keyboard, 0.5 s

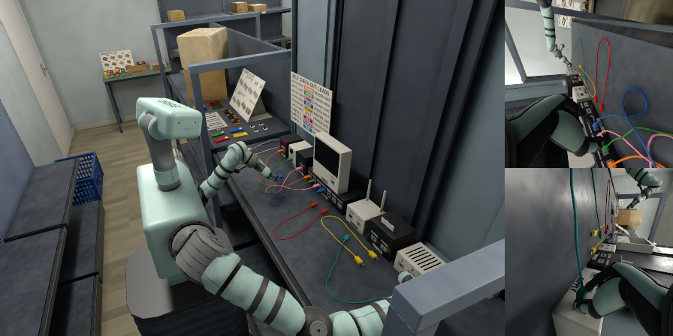R 445 835 601, 67 69 30, -39 -1 92, 4, tips 17 27 105, 16 50 106, 6 38 53. L 45 766 1122, 56 72 40, -58 0 82, 14, tips 13 -21 104, 13 -58 105, 5 -37 62. Base. Camera 882, -4 53 85, 100 7 0

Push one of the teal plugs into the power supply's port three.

R> d12 f1 w3 q1 x4 thumb 0 10 -5 index 2 -9 -6 L> a1
